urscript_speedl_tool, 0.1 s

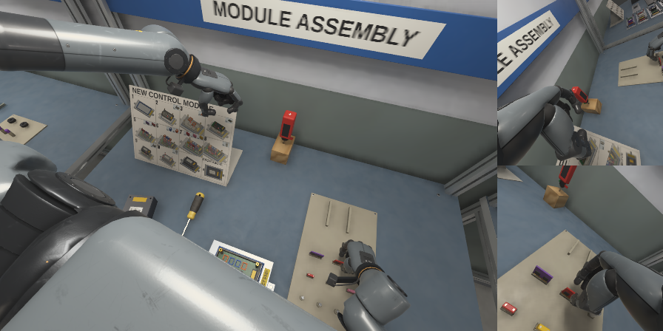R 286 700 134, 0 100 0, 34 1 94, 17, tips 17 30 124, 25 64 125, 6 64 125, -13 41 66. L -76 426 471, 0 100 0, -93 0 -36, 16, tips 18 -24 108, 26 -69 109, 6 -44 75, -13 -40 67. Base. Head 29 56. Camera 1620, 0 83 56, 100 0 0

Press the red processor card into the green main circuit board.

speedl(in_tool([0.001, 0.003, 0.009, 0.00, 0.00, 0.00]), a=5) # right
rq_move(210) # right
set_thumb([0.000, 0.000, 0.000]) # right
set_index([0.000, 0.000, 0.000]) # right
set_middle([0.000, 0.000, 0.000]) # right
set_ring([0.000, 0.000, 0.000]) # right
speedl(in_tool([0.000, 0.000, 0.000, 0.00, 0.00, 0.00]), a=5) # left
rq_move(211) # left
set_thumb([0.000, 0.000, 0.000]) # left
set_index([0.000, 0.000, 0.000]) # left
set_middle([0.000, 0.000, 0.000]) # left
set_ring([0.000, 0.000, 0.000]) # left
set_base([0.000, 0.000, 0.00])
set_head([0.00, 0.00])
